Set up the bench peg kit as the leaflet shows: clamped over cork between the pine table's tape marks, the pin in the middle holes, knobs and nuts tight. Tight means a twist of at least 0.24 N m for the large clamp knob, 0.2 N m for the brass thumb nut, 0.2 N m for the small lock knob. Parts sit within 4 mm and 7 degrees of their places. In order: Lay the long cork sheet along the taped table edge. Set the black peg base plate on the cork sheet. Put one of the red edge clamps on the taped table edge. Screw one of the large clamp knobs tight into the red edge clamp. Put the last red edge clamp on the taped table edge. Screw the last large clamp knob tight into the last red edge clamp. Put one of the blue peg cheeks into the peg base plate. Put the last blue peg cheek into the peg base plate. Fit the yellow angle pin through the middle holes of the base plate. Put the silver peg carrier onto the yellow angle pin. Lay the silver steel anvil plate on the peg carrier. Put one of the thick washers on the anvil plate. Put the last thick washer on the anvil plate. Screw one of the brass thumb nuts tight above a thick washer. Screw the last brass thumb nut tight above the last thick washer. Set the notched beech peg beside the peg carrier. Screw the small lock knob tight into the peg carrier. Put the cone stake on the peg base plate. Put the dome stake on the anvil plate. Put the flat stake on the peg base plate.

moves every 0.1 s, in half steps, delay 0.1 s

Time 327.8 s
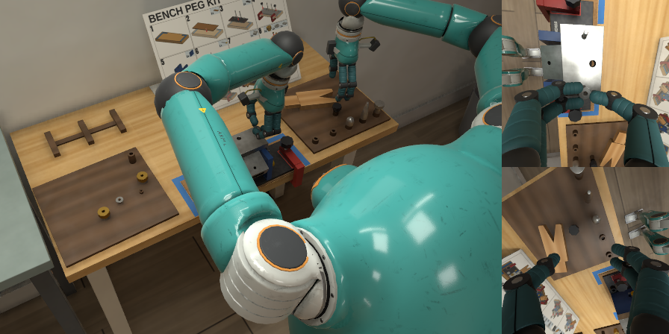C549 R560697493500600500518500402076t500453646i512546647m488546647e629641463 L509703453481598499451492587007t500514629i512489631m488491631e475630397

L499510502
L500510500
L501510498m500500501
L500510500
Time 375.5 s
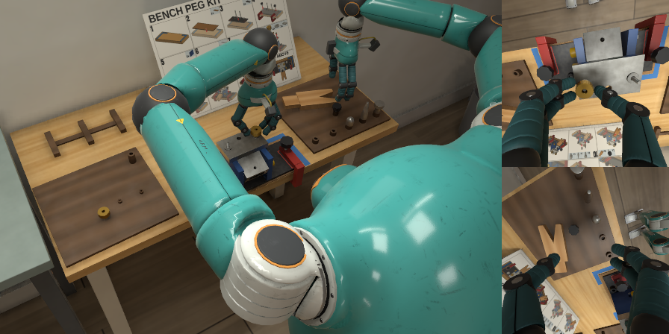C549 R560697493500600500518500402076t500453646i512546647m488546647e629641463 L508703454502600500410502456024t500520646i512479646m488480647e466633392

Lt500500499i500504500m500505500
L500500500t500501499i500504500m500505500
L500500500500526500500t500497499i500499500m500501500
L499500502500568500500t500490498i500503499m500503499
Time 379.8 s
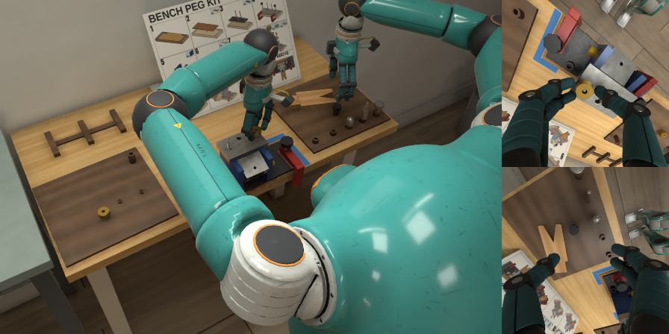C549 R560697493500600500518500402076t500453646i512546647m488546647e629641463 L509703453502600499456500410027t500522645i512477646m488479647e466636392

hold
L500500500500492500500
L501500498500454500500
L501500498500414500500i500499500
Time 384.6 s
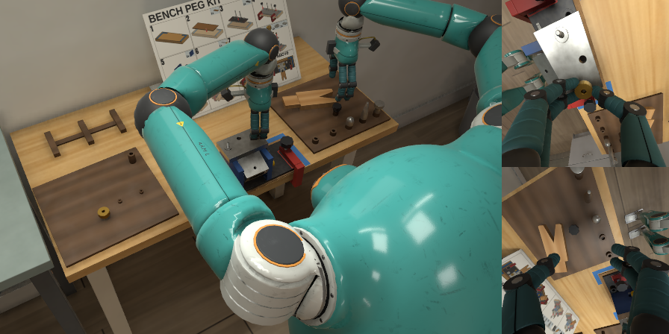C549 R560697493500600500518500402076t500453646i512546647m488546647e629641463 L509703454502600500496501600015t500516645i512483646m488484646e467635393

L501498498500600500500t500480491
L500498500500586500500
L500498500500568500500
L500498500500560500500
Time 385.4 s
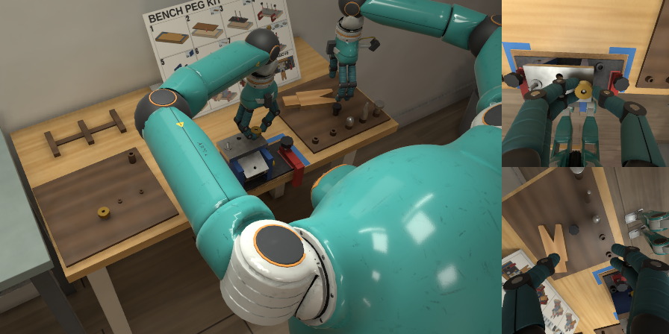C549 R560697493500600500518500402076t500453646i512546647m488546647e629641463 L509703454502600499588499547015t500516645i512483646m488485646e467636393

L500498500500558500500
L500498500501558498500
L500498500501556498500
L500498500500542500500
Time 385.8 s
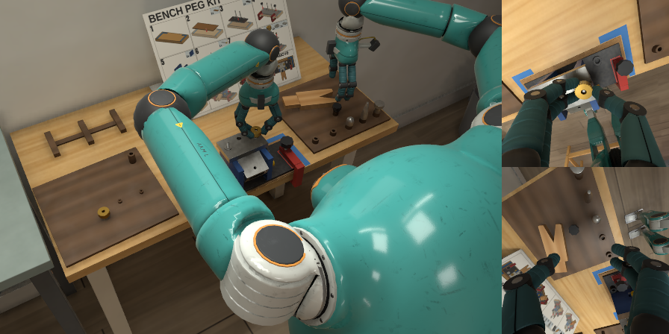C549 R560697493500600500518500402076t500453646i512546647m488546647e629641463 L509703453503600499600498505015t500517645i512483646m488485646e467636392

L500498500500528500500
L500498500500520500500
L500500500500492500500
hold
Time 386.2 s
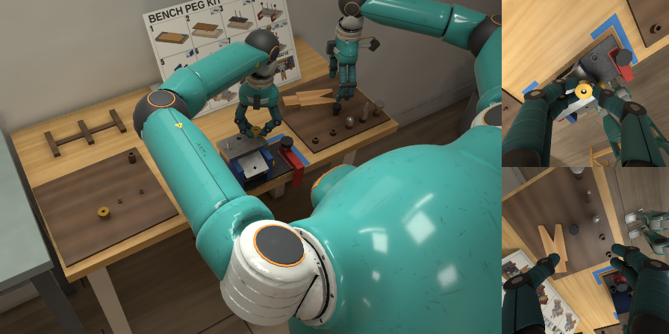C549 R560697493500600500518500402076t500453646i512546647m488546647e629641463 L509703453502600499599498487015t500517645i512483646m488486646e466636392

hold
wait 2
L500500503t500472485i500523489m500521490
L501500506500502500500t500470483i500525488m500522489
L501500506500518500500m500523489
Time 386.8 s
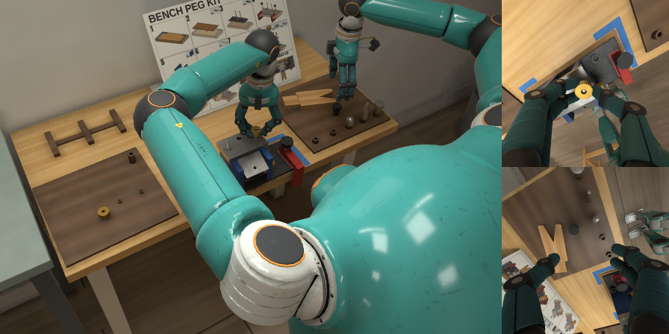C549 R560697493500600500518500402076t500453646i512546647m488546647e629641463 L509703453502600499600498493015t500517645i512483646m488485646e467636392

L499500504501534498500i500524489
L499498504501542498500
L501498506503542500500
L500498507502536501500
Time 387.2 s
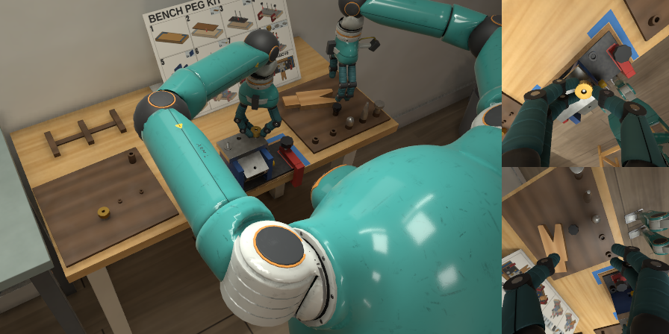C549 R560697493500600500518500402076t500453646i512546647m488546647e629641463 L509703453503600499596497474014t500516645i512483646m488487646e467636392

L501498508500528500500
L501498508501524498500m500520491
L503498507503522500500
L503498507503522500500
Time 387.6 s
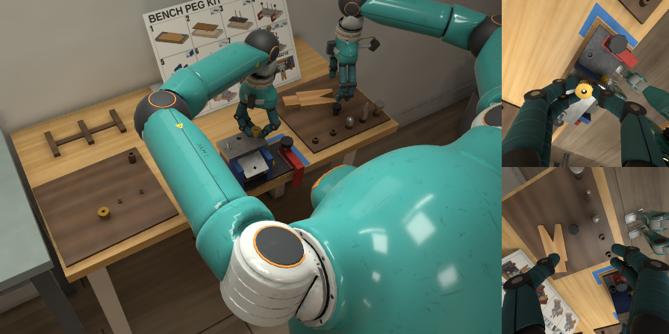C549 R560697493500600500518500402076t500453646i512546647m488546647e629641463 L509703453502600499588497453014t500516645i512483646m488487646e467636392

L503498507501524498500
L503498507501524498500
L503498507500524500500
L503498507500524500500
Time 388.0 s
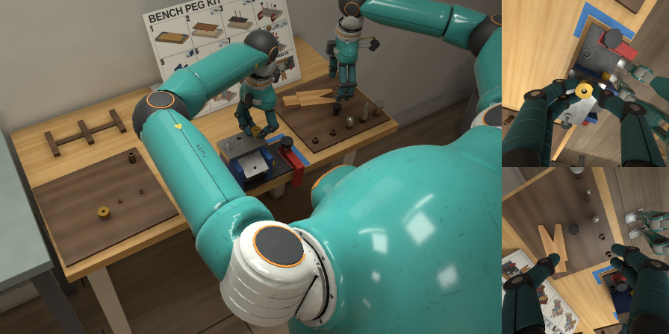C549 R560697493500600500518500402076t500453646i512546647m488546647e629641463 L509703453502600499581497442013t500516645i512483646m488488645e466636392

L504498508503522500500
L504498508503522500500
L504498508501524498500
L504498508501524498500
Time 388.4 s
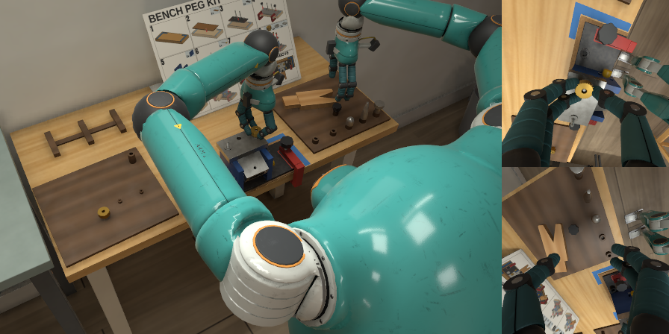C549 R560697493500600500518500402076t500453646i512546647m488546647e629641463 L509703453502600499570498429013t500516645i512483646m488488645e466636392

L504498508501522498500i500525488m500518492
L504498508501516498500
hold
hold
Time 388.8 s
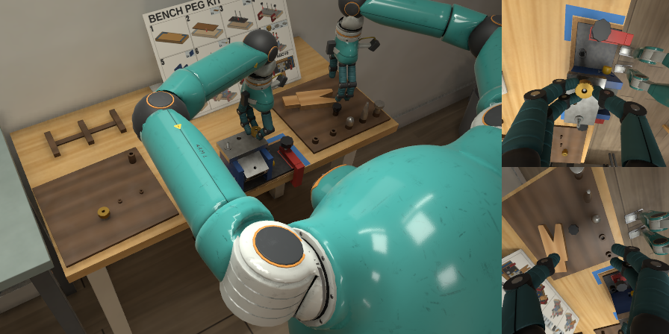C549 R560697493500600500518500402076t500453646i512546647m488546647e629641463 L509703453502600499561498421013t500516645i512483646m488489645e466636392

L504500505
L500500503t500477489i500520492m500513494
Lt500492497i500507498m500505498
Lt500501500i500499500m500499500
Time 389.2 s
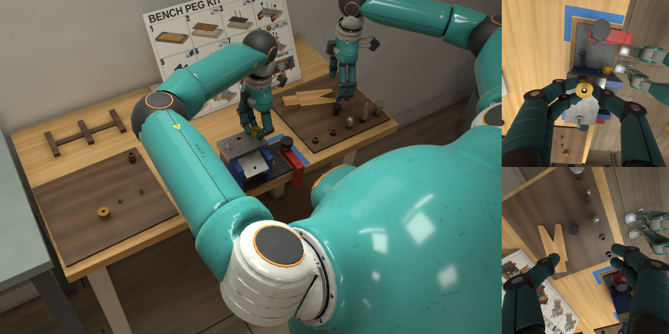C549 R560697493500600500518500402076t500453646i512546647m488546647e629641463 L508703453503600499560498420014t500517645i512483646m488489645e466636392

Lt500502500i500498500m500498500
L503500502t500502500i500497500m500496500
Lt500503500i500496500m500495500
Lt500507500i500492500m500486501
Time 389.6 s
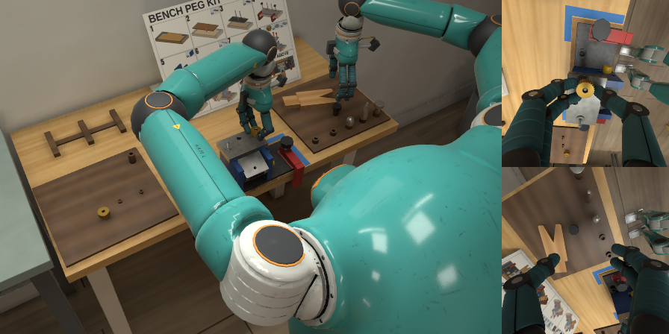C549 R560697493500600500518500402076t500453646i512546647m488546647e629641463 L508703453503600499559498419020t500521645i512480646m488487645e466636392

Lt500508500i500495500m500485501
Lt500505500m500489501
Lt500501500i500499500m500497500
hold
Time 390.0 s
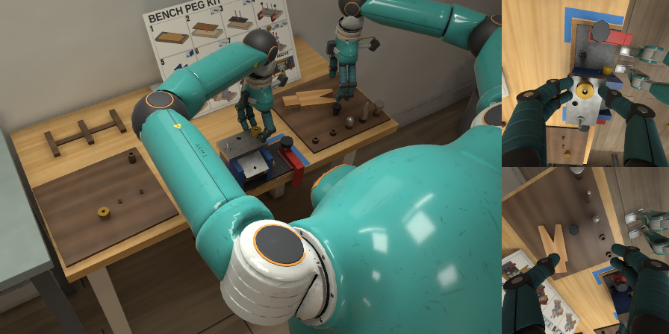C549 R560697493500600500518500402076t500453646i512546647m488546647e629641463 L509703453503600499559498419036t500527645i512475646m488473646e466636392

hold
L500476500m500501500
L497452498500498500500t500501500i500498500m500499500
L478448489502490501500
L459464478500476500500
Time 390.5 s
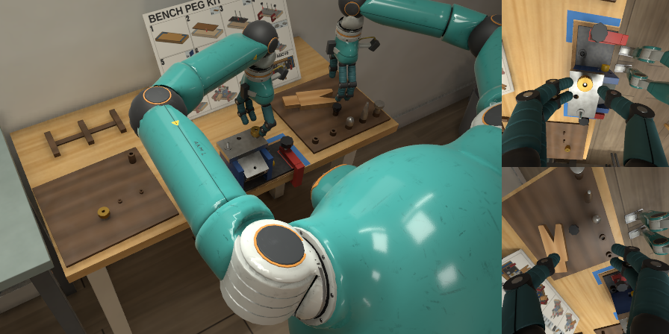C549 R560697493500600500518500402076t500453646i512546647m488546647e629641463 L508696453503600500560498420036t500527645i512474646m488473646e465634392

L438486470500446500500
L421508463499420502500
L408522457497408500500
L401530452500406500500
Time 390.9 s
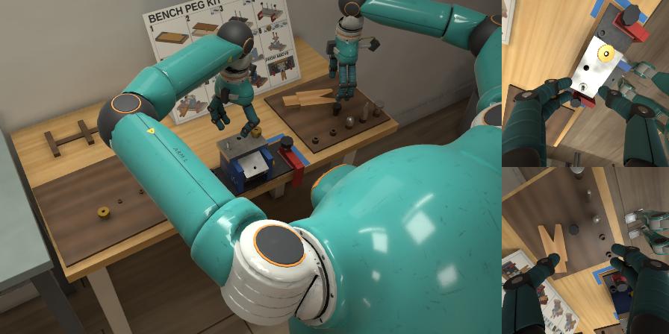C549 R560697493500600500518500402076t500453646i512546647m488546647e629641463 L493695446502600500589498455038t500528645i512473646m488473646e455631384

L397534449500406500500
L395534448500406500500
L395532450500404500500
L395532450500404500500
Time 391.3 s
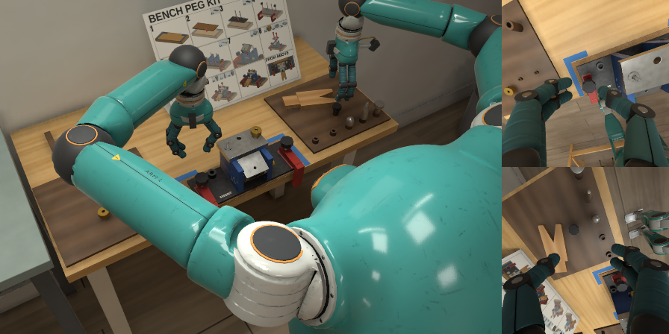C549 R560697493500600500518500402076t500453646i512546647m488546647e629641463 L471702434502600500597498525038t500528645i512473646m488473646e441634369

L397532449499406502500
L398534450499408502500e471502438
L397534452502406501500e475500438
L395532450502406501500
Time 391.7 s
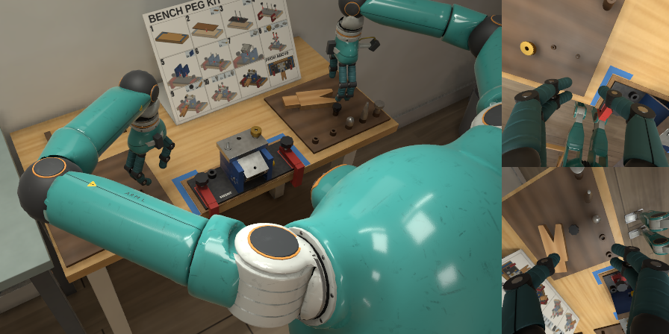C549 R560697493500600500518500402076t500453646i512546647m488546647e629641463 L448709423501600500557500582038t500528645i512473646m488473646e433635354

L400530451500410500500
L409530455500416500500
L427524465500432503500
L447518475500452503500
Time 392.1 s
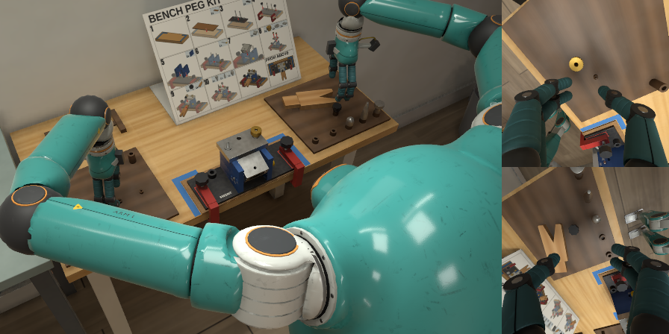C549 R560697493500600500518500402076t500453646i512546647m488546647e629641463 L427716413501600500494500600038t500528645i512473646m488473646e429637342

L470508486500474500500
L491502496500492500500
hold
hold
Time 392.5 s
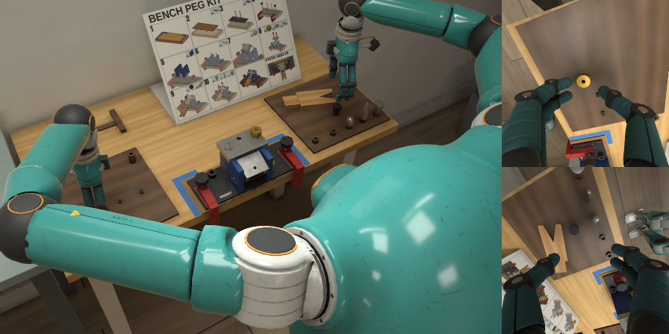C549 R560697493500600500518500402076t500453646i512546647m488546647e629641463 L421718411500600500477500597038t500528645i512473646m488473646e429638339

L503518500500500500500
L504534498501498498500
L503540500
L500536500
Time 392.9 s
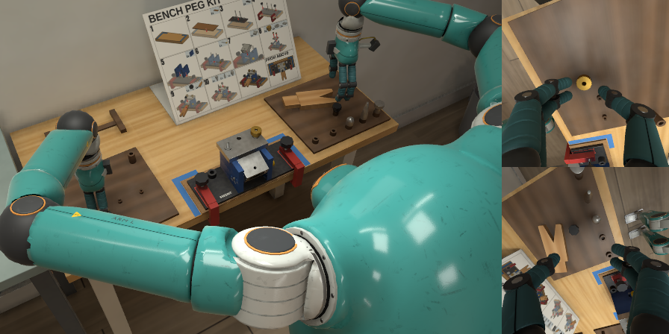C549 R560697493500600500518500402076t500453646i512546647m488546647e629641463 L422722410501600500476500597038t500528645i512473646m488473646e429639340

L500528500
L500518500
hold
hold
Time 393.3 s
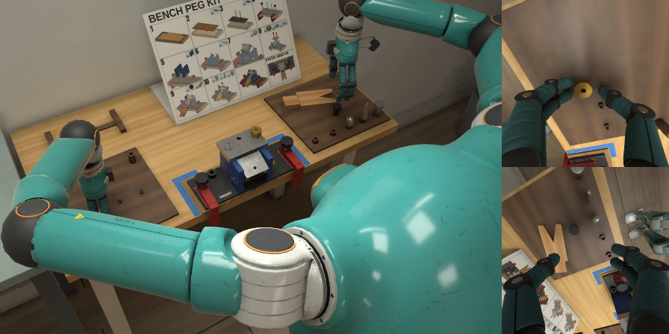C549 R560697493500600500518500402076t500453646i512546647m488546647e629641463 L422728410501600500477500597038t500528645i512473646m488473646e429643341

L500500500t500496500i500504500m500504500
Lt500495500
Lt500495500i500504500m500505500
Lt500495500i500504500m500504500
Lt500495500i500504500m500504500
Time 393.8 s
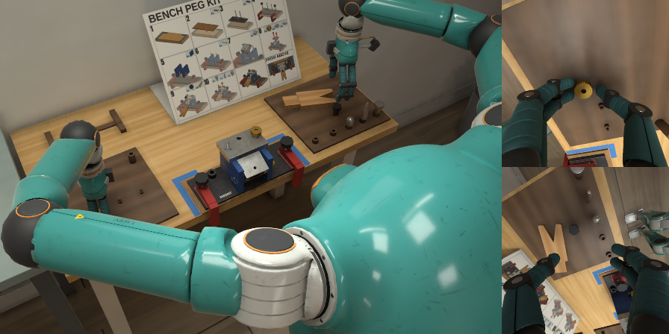C549 R560697493500600500518500402076t500453646i512546647m488546647e629641463 L422728410501600500477500597031t500524645i512476646m488476646e429643341

Lt500495500i500504500m500504500
Lt500495500i500504500m500504500
Lt500495500i500504500m500504500
Lt500501500i500499500m500504500
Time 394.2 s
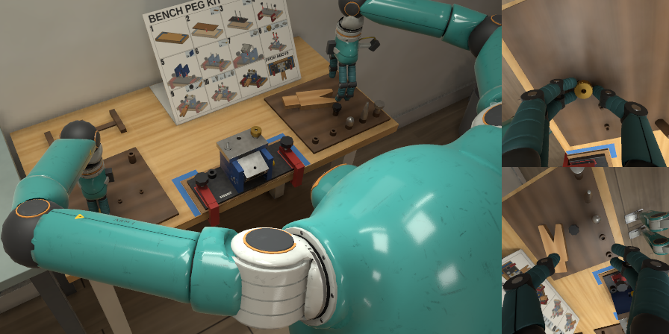C549 R560697493500600500518500402076t500453646i512546647m488546647e629641463 L422728410501600500477500597022t500519645i512480646m488480646e429643341

Lt500501500i500499500m500505500
Lt500496498i500503499m500501499
Lt500489496i500507498m500504498
Li500507498
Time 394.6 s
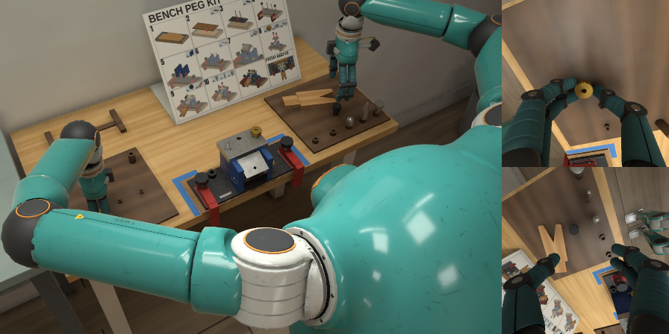C549 R560697493500600500518500402076t500453646i512546647m488546647e629641463 L422728410501600500477500597020t500519646i512480647m488483647e429643341

Lt500491497m500505498
Lt500491497i500508498m500506498
Lt500490497i500509498m500507498
hold
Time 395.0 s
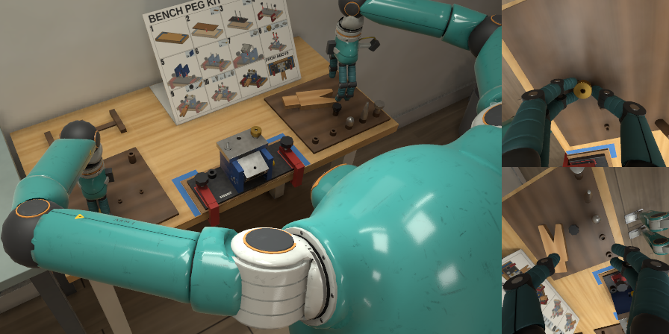C549 R560697493500600500518500402076t500453646i512546647m488546647e629641463 L422728410501600500477500597017t500516645i512480647m488483646e429643341

Li500509497
Lt500490496
hold
Li500509497m500507498
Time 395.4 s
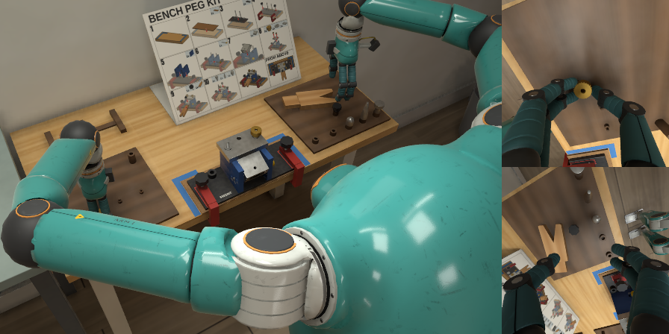C549 R560697493500600500518500402076t500453646i512546647m488546647e629641463 L422728410501600500477500597017t500516645i512481647m488483646e429643341

hold
L503496500t500489496i500510497
L511478505m500508498
L524460512500494500500m500508497
L547456521500470500500t500488495i500511496
